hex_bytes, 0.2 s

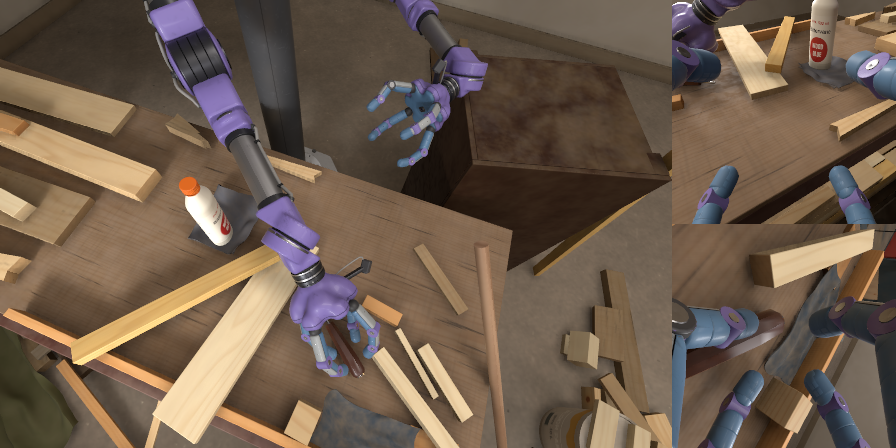R 45 688 38, 41 62 -66, -36 -56 -75, 63, tips 0 -42 178, 41 0 177, 0 40 178, -41 0 177. L 146 598 526, -77 15 -62, -54 -66 52, 136, tips 0 77 179, 78 0 178, 0 -78 179, -78 0 179. Camera 1500, 3 90 43, 100 -3 0

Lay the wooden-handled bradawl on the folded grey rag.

7AA7B18707FD8087F5B0980080080080080080080080E8078008008008008008008008008004E2800800800800800800800800800800800800
